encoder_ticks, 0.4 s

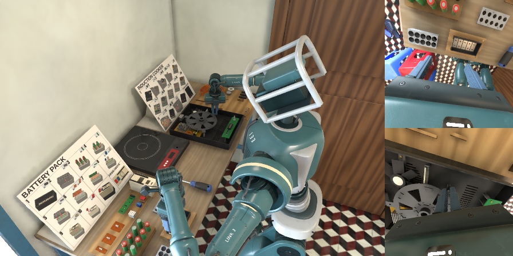R joints 59 70 -65 87 -100 85 76, 451 -456 857, 0 0 -100, -88 -48 0, 8. L joints 63 81 -54 134 -87 99 52, 312 312 970, 0 -1 -100, 1 -100 1, 80. Torso joints 374. Base. Camera -23 805 1856, 34 -69 -64, -91 -41 -4
2715,2850,1314,3043,912,3017,2916,8,2759,2971,1431,3569,1060,3171,2639,80,374,0,0,2048

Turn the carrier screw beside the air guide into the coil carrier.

2695,2847,1342,3045,904,3026,3476,0,2759,2971,1431,3568,1060,3171,2638,80,374,0,0,2048
